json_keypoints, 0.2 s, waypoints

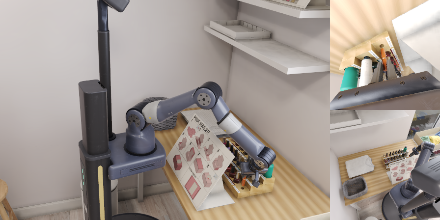R 440 -350 118, 17 55 -82, -96 30 0, 14. Base. Camera -482 -1271 1034, 42 80 -44, 89 -45 4
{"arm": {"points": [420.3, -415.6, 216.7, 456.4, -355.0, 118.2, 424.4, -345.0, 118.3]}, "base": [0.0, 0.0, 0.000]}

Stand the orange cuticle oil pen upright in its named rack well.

{"arm": {"points": [419.7, -414.7, 205.8, 454.4, -353.8, 107.3, 426.3, -345.1, 107.2]}, "base": [0.3, -0.2, 0.000]}
